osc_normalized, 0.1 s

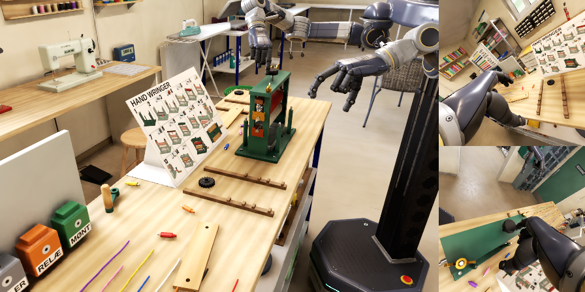R 562 -66 283, 0 0 -100, -8 100 0, 58, tips 15 0 124, 12 102 123, 6 44 74, -10 40 66, -21 39 60. L 492 365 314, 41 -1 -91, -91 0 -41, 86, tips 15 4 124, 24 -97 125, 6 -98 126, -10 -40 66, -21 -39 59. Base. Camera 848 1119 600, -9 -88 -47, -99 11 0

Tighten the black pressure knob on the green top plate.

[-0.037, -0.025, -0.002, 0.000, 0.000, 0.000, -0.06, 0.000, 0.000, 0.000, 0.002, -0.012, 0.000, 0.000, 0.000, 0.000, 0.000, 0.000, 0.000, 0.000, 0.000, 0.000, 0.001, -0.005, 0.001, 0.000, 0.000, 0.000, -0.79, 0.000, 0.000, 0.000, 0.000, 0.000, 0.000, 0.000, 0.000, 0.000, 0.000, 0.000, 0.000, 0.000, 0.000, 0.000, 0.001, -0.001, -0.001]
